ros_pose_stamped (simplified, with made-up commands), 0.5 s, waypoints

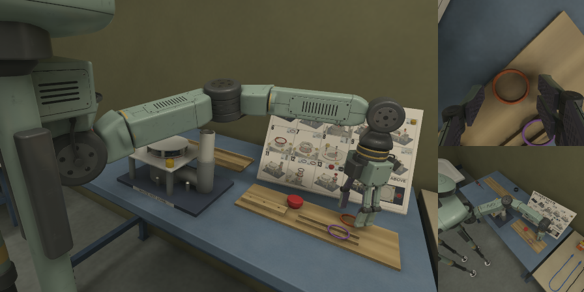R 614 -505 891, 0 0 -100, -71 -71 0, 62. Base. Camera -25 -473 1252, 81 46 -37, 52 -85 7
pose: {position: {x: 0.6144, y: -0.5052, z: 0.8908}, orientation: {x: 0.924, y: -0.383, z: 0.000, w: 0.001}}
gripper: {position: 0.0618}
base: {forward: 0.0000, left: 0.0000, turn_left: 0.000}

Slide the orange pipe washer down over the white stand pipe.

pose: {position: {x: 0.6144, y: -0.5052, z: 0.8748}, orientation: {x: 0.923, y: -0.384, z: 0.004, w: 0.001}}
base: {forward: 0.0000, left: 0.0005, turn_left: 0.000}
